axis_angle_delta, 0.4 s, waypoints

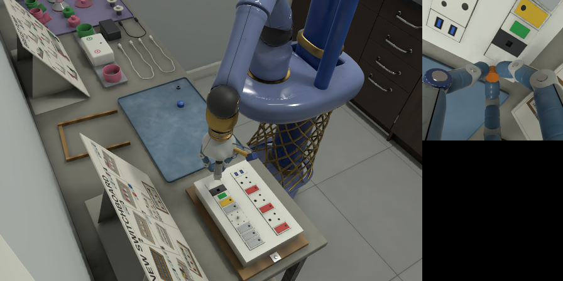R 460 319 111, -1 -1 -100, 100 2 -1, 11, tips 0 -13 146, 11 6 146, -12 7 146. Base. Camera 818 842 927, -36 -57 -74, -87 49 5

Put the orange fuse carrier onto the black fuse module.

position: 0.7 3.1 -1.7; rotation: 0.74 -0.65 0.16 0.5; gripper: 0.0; thumb: 0.0 0.6 -0.3; index: -1.0 -0.4 -0.5; middle: 1.0 -0.4 -0.5
base: 0.0 0.0 0.0
